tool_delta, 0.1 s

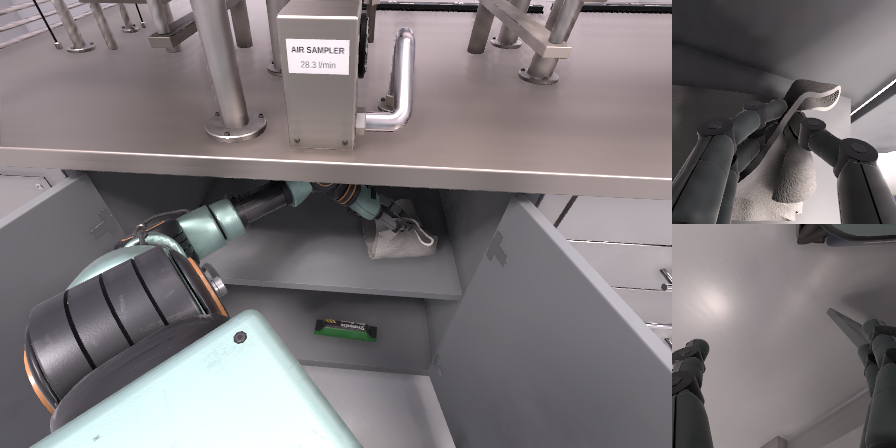R 365 672 -86, 0 100 0, -64 0 76, 126, tips 0 -75 146, 12 74 147, -12 74 147. L 155 520 539, 81 58 2, 12 -14 -98, 0, tips 0 11 147, 12 -5 147, -12 -6 147. Head 50 44. Camera 1021, 0 70 72, 100 0 0

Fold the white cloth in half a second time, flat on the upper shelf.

R500500500 L504476498497500497500t500473484i500519490m500520490
